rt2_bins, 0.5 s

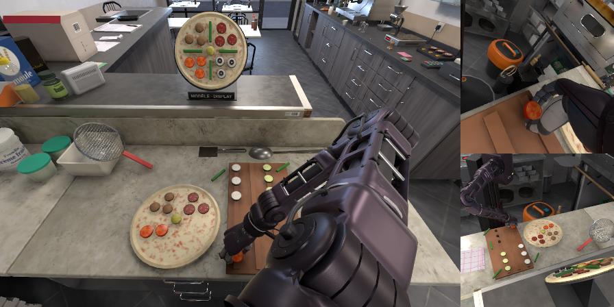R 222 -226 31, 0 0 -100, 41 91 0, 33, tips 13 17 104, 20 63 105, 5 63 105, -8 34 53, -17 33 48. Base. Head -48 44. Camera 104 -65 630, 48 -53 -70, -75 -67 0

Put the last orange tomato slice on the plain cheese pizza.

0 136 134 151 128 128 128 198 128 129 128 128 127 128 128 127 128 128 128 126 128 128 126 128 128 128 128 128
